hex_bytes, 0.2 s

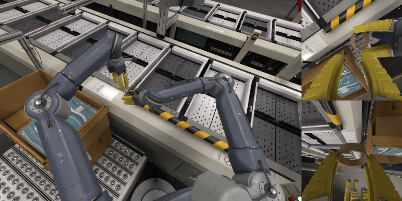R -75 645 500, -55 65 53, -69 0 -72, 77. L -127 571 519, 6 99 -8, 57 -10 -82, 48. Camera 1004, 5 81 59, 100 -7 0

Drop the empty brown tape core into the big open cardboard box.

8008018008008008006048AA7828237ED818662998
